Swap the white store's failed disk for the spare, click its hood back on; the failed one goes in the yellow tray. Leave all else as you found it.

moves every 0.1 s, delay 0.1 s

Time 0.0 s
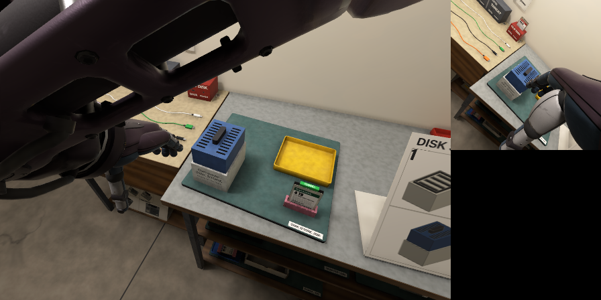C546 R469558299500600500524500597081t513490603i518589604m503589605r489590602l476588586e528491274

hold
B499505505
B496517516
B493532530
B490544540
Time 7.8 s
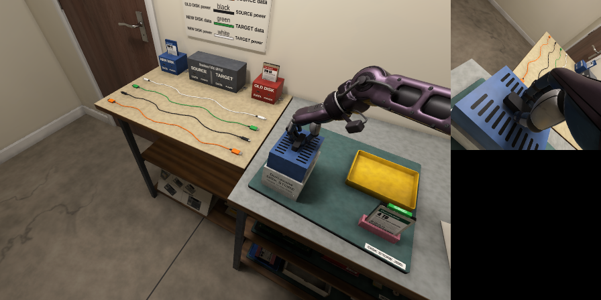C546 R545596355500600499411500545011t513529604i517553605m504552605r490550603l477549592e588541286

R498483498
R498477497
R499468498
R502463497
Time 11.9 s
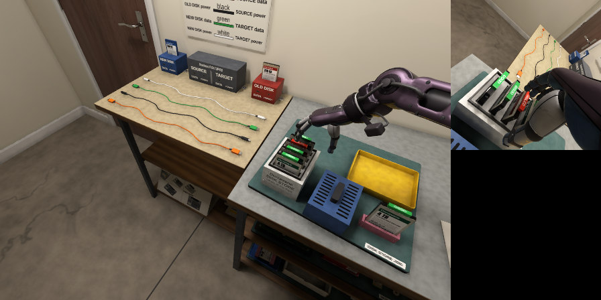C546 R551594354499600499416500553073t513497605i518583606m504582605r490582603l477580590e592540282

R492500508r500505500
R497499502l499504498
hold
hold
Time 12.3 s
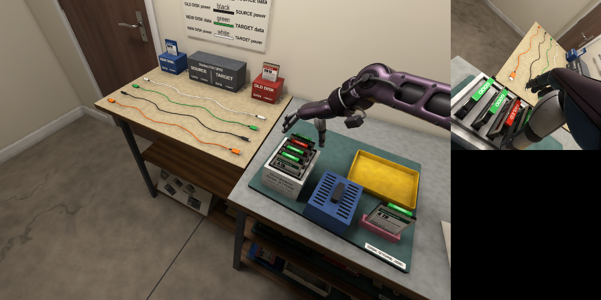C546 R547595359499600499417500556081t513490603i518590604m504590605r490590603l477586587e587541286

hold
hold
R498500499
hold
R498499499
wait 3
Rm500499500
Ri498500500m500487500r500493501l500499501
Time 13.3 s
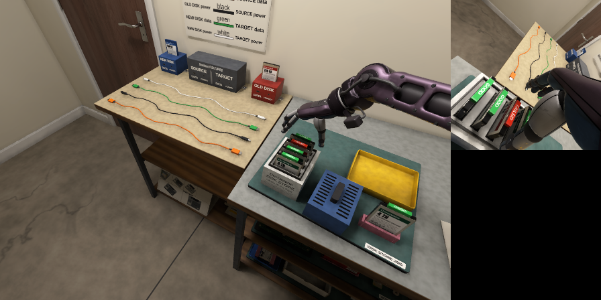C546 R547595359499600500417499556081t513490603i518590604m504590605r490590603l476588586e587541286

Ri497500500m500460488r500470497l501483506
Ri496499500m501454471r501448476l505457499
Rm502466461r502456459l506448476
Rm502486470r501478459l504467460
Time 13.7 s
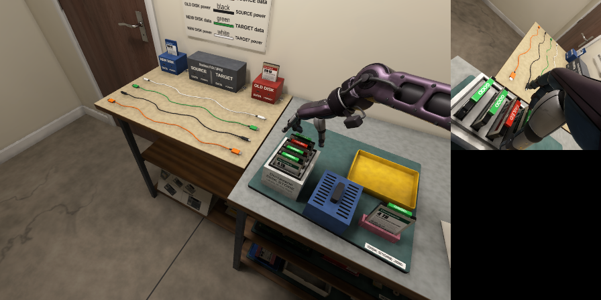C546 R547595359499600500417499556065t513490603i514589604m504544584r491544589l480554589e587541286

Ri499500500r501496477l501490469
Rl500500486
Rl501500498
R499503499r500500499l500500498
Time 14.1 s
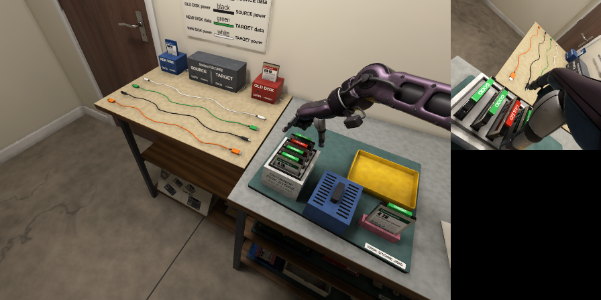C546 R547595359499600500417499556061t513490603i513589604m506537563r492534557l482533552e587541286

R498508498l500500498
R498513498
R498516499
R498515499
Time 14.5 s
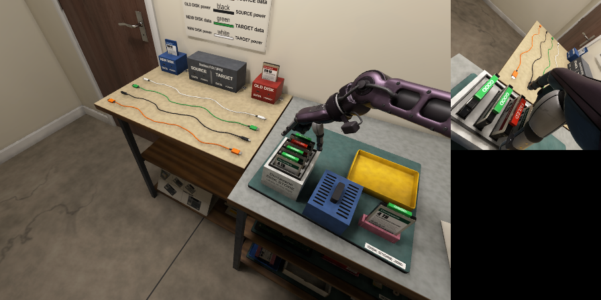C546 R547600359499600500417499556061t513490603i513589604m506537562r492534556l482532550e587543286

R498510499
R498506499t500510501i500489501
R498503499
Rt500509501i500493501
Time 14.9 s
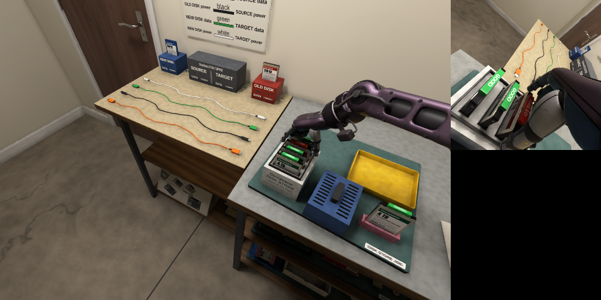C546 R547603359499600500417499556052t513495604i513582605m506537562r492534556l482532550e587545286

R499499500t500503501
Rt500507501i500492501m500500499r500500499l500500499
Rt500516501i500483501m500500497r500500497l501500498
R499499499t500524499i501475499
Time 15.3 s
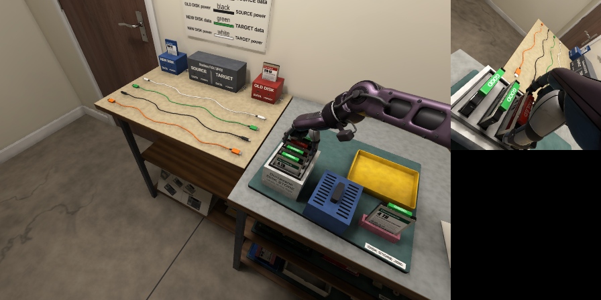C546 R547603359499600500417499556044t513501605i513579605m506537561r492534555l482532549e587545287

Rt501524499m500500497r500500497l501501498
Ri502476499m500500497l501500498
R499498499r500500498l501500498
R499497499m500500497r500500498l500500498
R499495499
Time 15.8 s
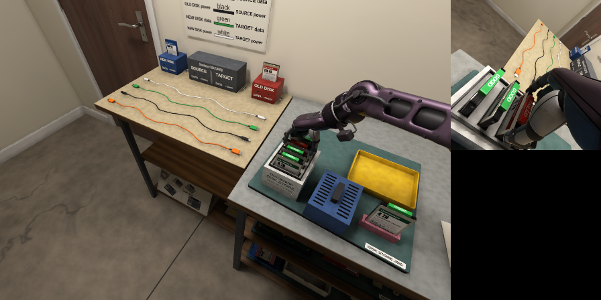C546 R546603359499600500417499556043t513502605i513578606m506537557r492534552l483533547e587545286

R499492499m500500498r500500498l500500498
R499485499m500500498r500500498
R499479498
R499472499
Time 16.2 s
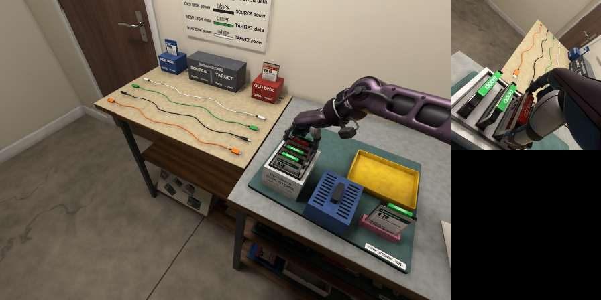C546 R546599359499600500417499556043t513502605i513578606m506537554r492533549l482533544e587542286

R501465500m500501499r500501499l500501499
R501458501
R500452500
R503455499500500499500
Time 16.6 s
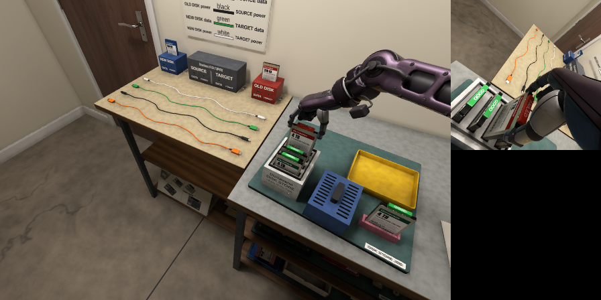C546 R547586359499600500417499556044t513502605i513578606m506538553r492534548l482534544e587536285

R511464498501501498500r499501499l500501499
R523477498502503498500
R538490497503505497500
R548500495504506496500
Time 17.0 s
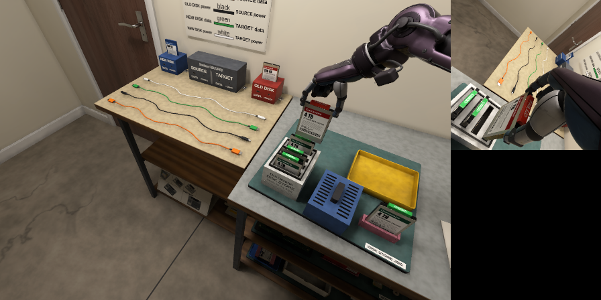C546 R553571359501600502418500558044t513502605i513578606m506538553r491535547l482535543e588529283

R551506495505506495500
R550510495505507494500
R548515495505507495500
R547521496505506495500
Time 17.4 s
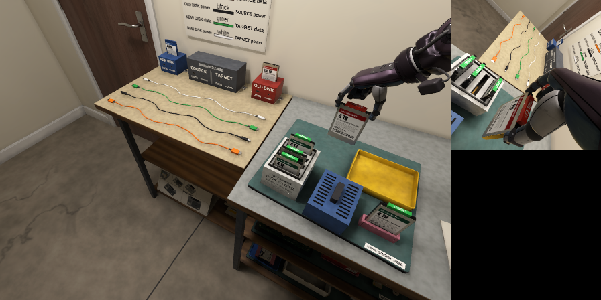C546 R577574358509599509425501566044t513502605i513578606m506538553r491535547l482535543e597532274

R549527498505506495500
R547530497504506495500
R545531494504507495500
R542531493505507495500
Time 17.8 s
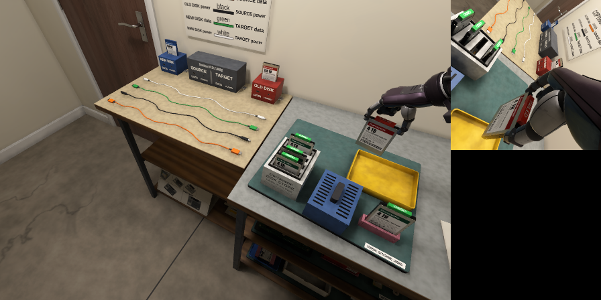C546 R598586357516598514431501572044t513502605i513578606m506538553r491535547l482535543e602540270

R540531494505506495500
R535528496504505496500
R526520498503504497500
R515511498
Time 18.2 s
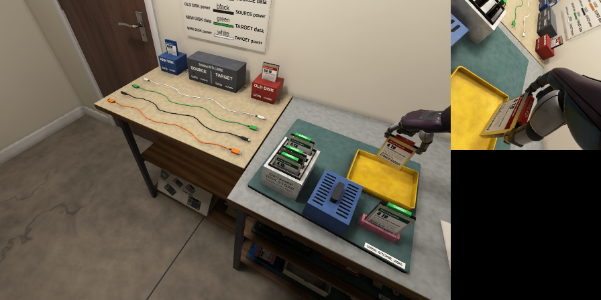C546 R614599356522596518437500578044t513502605i513578606m506538553r491535547l482535543e604548268

R506503498
hold
hold
hold
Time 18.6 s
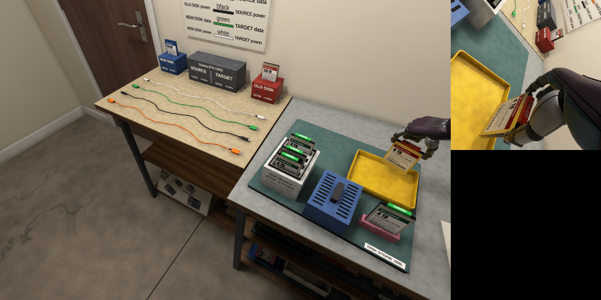C546 R618600355524595519438500579044t513502605i513578606m506538553r491535547l482535543e604549268

hold
hold
R498498500
hold
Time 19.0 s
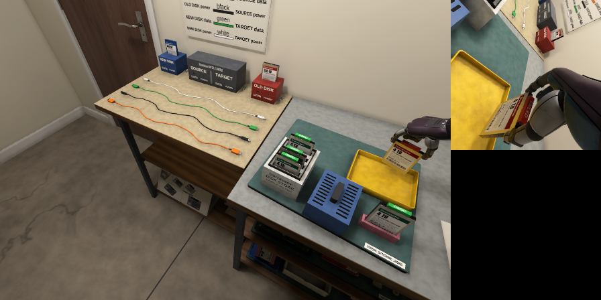C546 R617600356524595519438500579044t513502605i513578606m506538553r491535547l482535543e604549268

hold
hold
R498506499
R498513499
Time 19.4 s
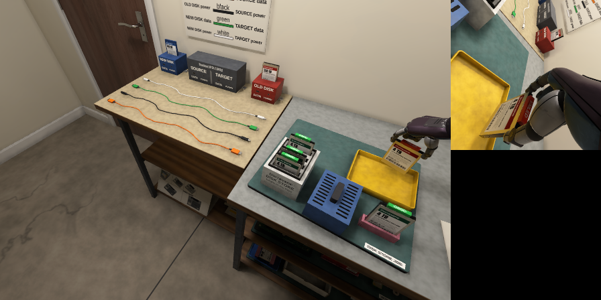C546 R617601356524595519438500579044t513502605i513578606m506538553r491535547l482535543e604549269

R498516500t502523499r500501500
R497514501
R495511499500501500500
R492507496499501501500
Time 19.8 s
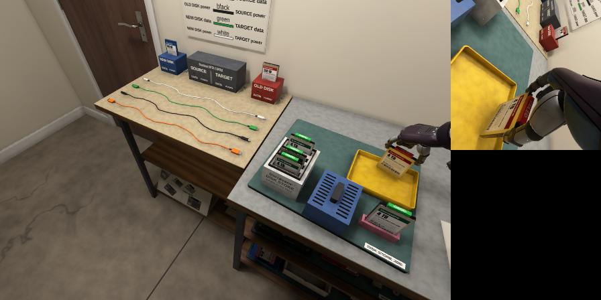C546 R617607356524595519438500579044t514501605i513578606m506538553r491536547l482535543e603552269

R488507492498500503500
R485511490496500505500
R485515489495500506500
R485519488495500506500
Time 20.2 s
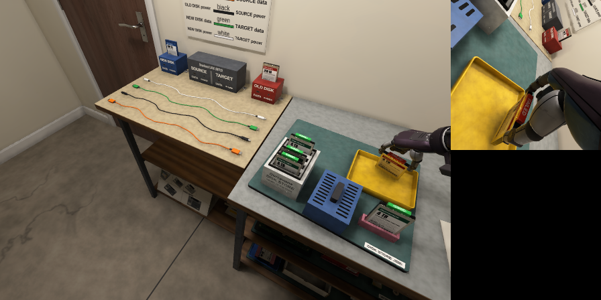C546 R611611353518597514439500579044t514501605i513578606m506538553r491536547l482535543e605553267

R486522489495500507500
R487522489495500507500
R488521491495500506500
R490520494496500506500
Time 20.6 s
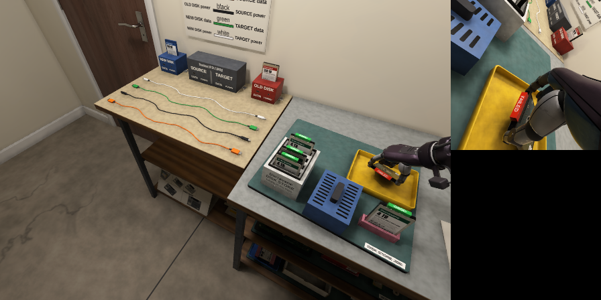C546 R606619348510599508439500579044t514501605i513578606m506538553r491536547l482535543e605556266

R493518497496500505500
R495515498497500504500
R497509498498499503500
R498505498
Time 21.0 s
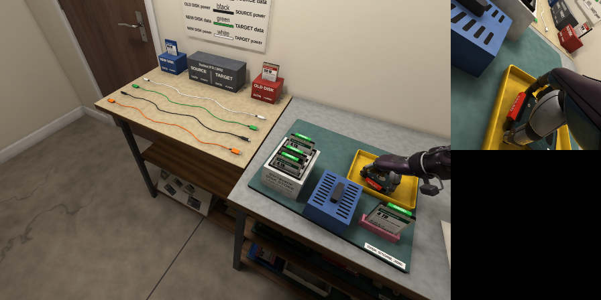C546 R604627347502600503439499579044t514501605i513577605m506538553r491536547l482535543e603561269

hold
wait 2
R499498500t500512501i500488501
Rt499500500i500500501
R499497500t500498500i500502500
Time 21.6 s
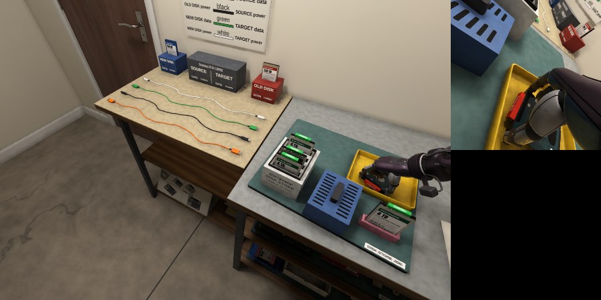C546 R604628347502600502438500579045t514500605i512578606m506538553r491536547l482535543e603562269

R499495499t500496500i500504500
R498488497500499500500t500491499i500509498m500499502r500500501l500500501
R496478495499496500500t500491498i501509498m500500505r500497503l500499504
R495464493499493500500i501505499m500500505r500498505l500499503e506478493
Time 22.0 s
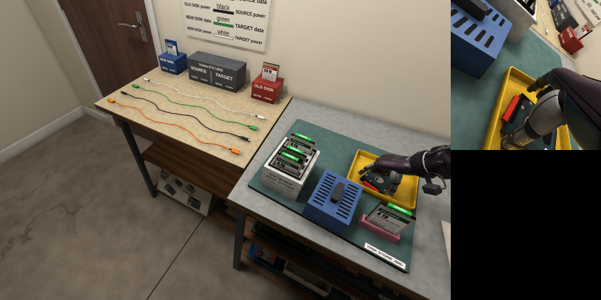C546 R603624346502600502437499578056t513493604i512586605m506537554r491535548l482535543e603561268

R495453490499492501500t499498499m500500505r500499503l501498503e508473491
R494449483499490501500m500499504r500500502l501499504
R492453475499489501500m500499503r500500502
R487465464499490501500m500500502
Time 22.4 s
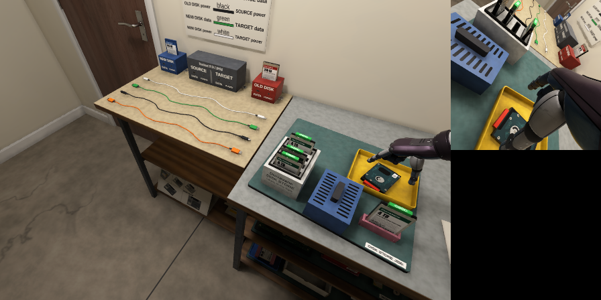C546 R602605341501600501428500569060t513490603i513589604m506536561r491533552l482533548e607550264

R483479455499490501500r500500502l500500501
R480490450499491501500r500500502l500500501
R479497451499493501500
R483502462499495501500
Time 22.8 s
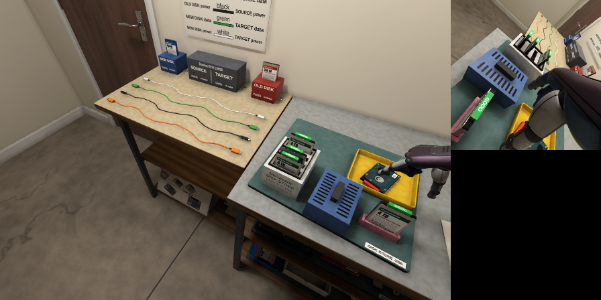C546 R594597320501600501419500558061t512490603i513589604m506537562r491533555l482533550e614545243

R488505474499497501500
R493504487499498501500
hold
hold
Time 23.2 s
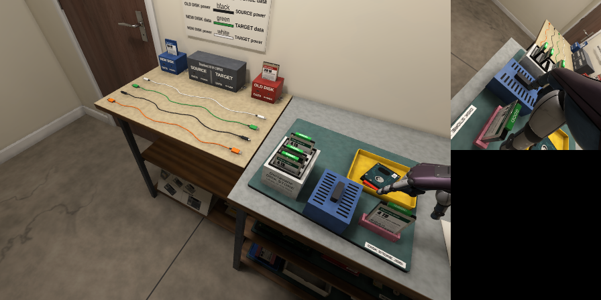C546 R591598313500600500417499556061t512490603i513589604m506537562r491533555l482533550e616546237

hold
hold
hold
R499500500
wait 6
R500506500
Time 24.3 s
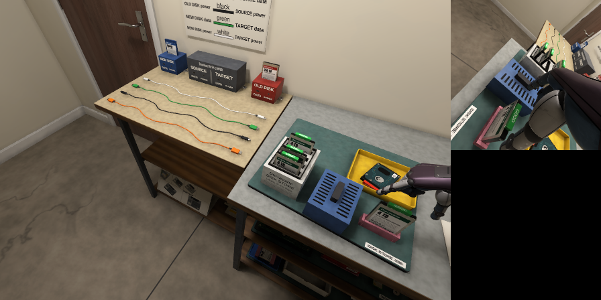C546 R591599313499600500417499556061t512490603i513589604m506537562r491533555l482533550e616546237

R501512501
R501516501
R501517501
R500514501
